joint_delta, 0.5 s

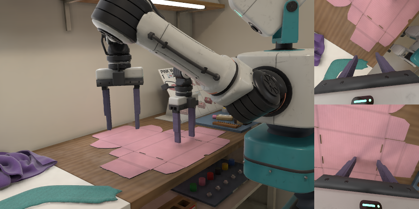R joints 92 21 -89 95 92 -92 73, 451 -53 29, 0 0 -100, 0 -100 0, 80. L joints -34 131 45 106 122 -84 -5, 419 283 160, 0 1 -100, -73 -69 0, 70. Torso joints 305. Base. Camera -207 806 380, 67 -72 -20, -74 -67 -4

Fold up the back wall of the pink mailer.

R489501494502489510499500 B500500500
